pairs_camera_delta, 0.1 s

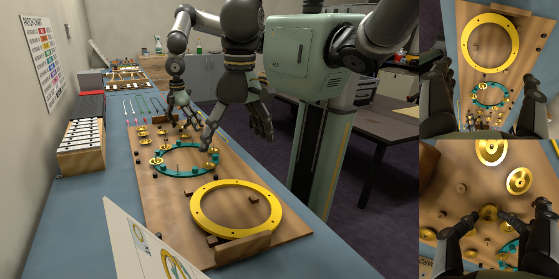R -121 -62 1005, 3 91 42, 93 13 -34, 32, tips 0 -28 145, 23 86 142, 0 22 145, -23 86 142. L 57 -3 529, 0 90 43, -90 19 -39, 126, tips 0 76 145, 23 -74 147, 0 -74 147, -23 -74 147. Base. Camera 1239, 0 -90 -43

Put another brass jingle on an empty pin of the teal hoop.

R: position x=-1 y=-8 z=-4 grip=-15 thumb thumb_x=+0 thumb_y=+7 thumb_z=-2 index index_x=+0 index_y=-2 index_z=+1 middle middle_x=+0 middle_y=-7 middle_z=-1 ring ring_x=+0 ring_y=-2 ring_z=+1 | L: position x=+0 y=+0 z=+0 | base forward=+0 left=+0 turn_left=+0.0
